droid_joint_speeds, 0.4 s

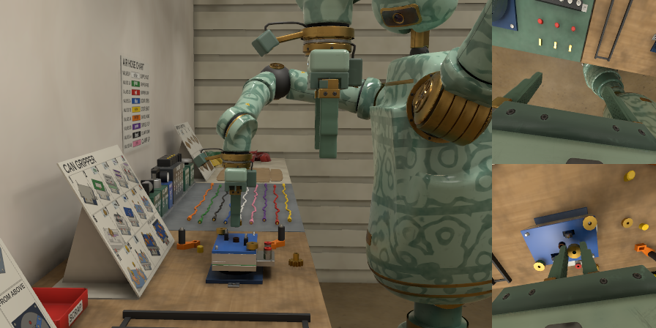R joints 110 16 -115 100 -103 78 -126, 441 -42 116, 2 1 -100, 7 -100 -1, 22. L joints 28 142 -20 127 160 -85 35, 275 413 325, 0 0 -100, 0 -100 0, 110. Torso joints 353. Base. Camera 324 1140 384, 8 -99 -12, -100 -8 0

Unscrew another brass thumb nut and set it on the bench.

[-0.01, 0.56, -0.20, 0.54, -0.28, -0.14, 0.78, 1.00, 0.00, -0.01, 0.00, 0.01, -0.01, 0.01, 0.00, 0.00, 0.004, 0.000, 0.000, 0.000]
